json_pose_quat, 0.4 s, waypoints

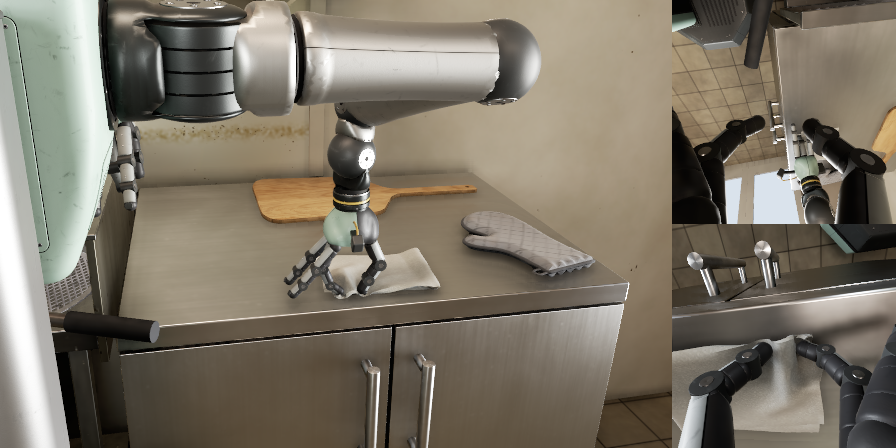R 353 -478 17, 0 -2 -100, 5 100 -2, 22, tips 0 -20 144, 23 101 131, 0 19 145, -23 102 129. L 290 -145 249, 12 -21 -97, 97 -16 16, 36, tips 0 28 145, 23 -102 130, 0 -26 147, -23 -103 129. Camera -601 -224 521, 91 -21 -37, -22 -97 2
{"right": {"position": [0.353, -0.478, 0.017], "rotation": [0.001, -0.027, -1.000, 0.012], "gripper": 0.022, "thumb": [0.000, -0.020, 0.144], "index": [0.023, 0.101, 0.131], "middle": [0.000, 0.019, 0.145], "ring": [-0.023, 0.102, 0.129]}, "left": {"position": [0.290, -0.145, 0.249], "rotation": [0.121, 0.760, 0.638, -0.019], "gripper": 0.036, "thumb": [0.000, 0.028, 0.145], "index": [0.023, -0.102, 0.130], "middle": [0.000, -0.026, 0.147], "ring": [-0.023, -0.103, 0.129]}}

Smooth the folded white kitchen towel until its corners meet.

{"right": {"position": [0.352, -0.485, 0.013], "rotation": [0.003, -0.026, -1.000, 0.013], "gripper": 0.014, "thumb": [0.000, -0.015, 0.145], "index": [0.023, 0.103, 0.130], "middle": [0.000, 0.015, 0.146]}, "left": {"position": [0.290, -0.146, 0.249], "index": [0.023, -0.103, 0.129], "middle": [0.000, -0.026, 0.146]}}
